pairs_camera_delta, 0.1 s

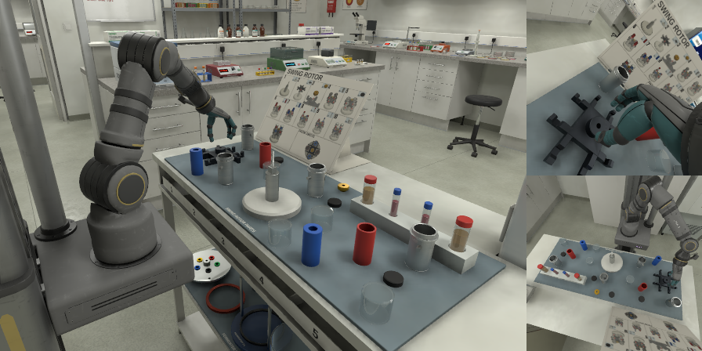R -141 -127 1189, -1 91 42, 83 -23 51, 52, tips 13 8 104, 18 72 105, 3 72 105. Base. Camera 462, 1 -91 -42

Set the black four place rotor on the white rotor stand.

position x=-1 y=+20 z=+5 rotation rx=-0.1 ry=+0.5 rz=+0.2 grip=+1 thumb thumb_x=+0 thumb_y=+0 thumb_z=+0 index index_x=+0 index_y=+0 index_z=+0 middle middle_x=+0 middle_y=+1 middle_z=+0
